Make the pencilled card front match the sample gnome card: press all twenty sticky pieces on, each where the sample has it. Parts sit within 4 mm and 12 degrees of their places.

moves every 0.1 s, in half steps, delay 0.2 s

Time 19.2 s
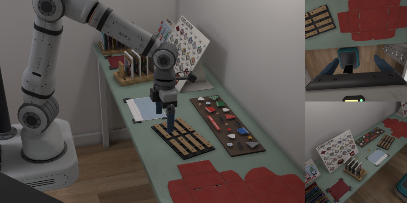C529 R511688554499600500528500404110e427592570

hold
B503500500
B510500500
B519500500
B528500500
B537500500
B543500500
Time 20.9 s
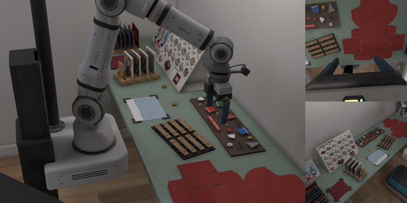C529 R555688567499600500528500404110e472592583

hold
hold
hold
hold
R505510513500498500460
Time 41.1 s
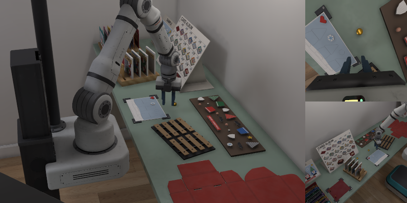C529 R523747682500600501599500485031e489613637

R576498410497490499500
R578498409499490498500
R576500410499490498500
R576500410499490498500
R576500410499490498500
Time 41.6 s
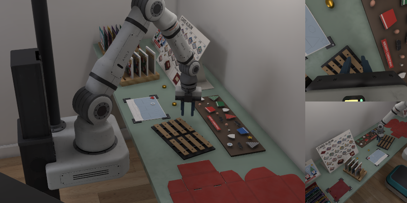C529 R543746659500600500600500494031e500612625

R576498410499490498500
R576500410497490499500
R576500410497490499500
R574500414500490500500
R568498420500492500500
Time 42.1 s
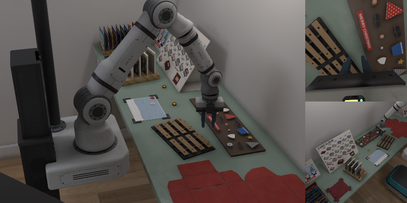C529 R563747636500600500600500504031e510615612

R558502434499494498500
R546504450499494498500
R526508468
R514508483
R506506494
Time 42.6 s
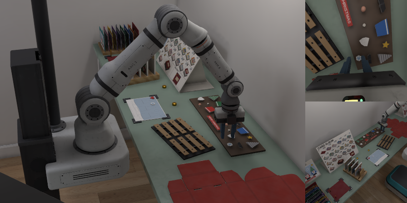C529 R578747618500600501599500511031e518619603

R502504499
hold
R498502501
hold
hold
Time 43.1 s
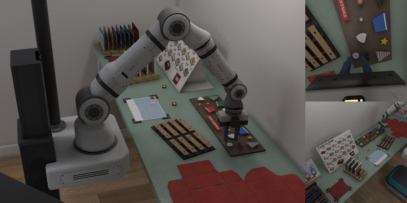C529 R579748617500600500599500511031e519620603

hold
R496510502
R496522505
R497528504
R501524502
R500516500
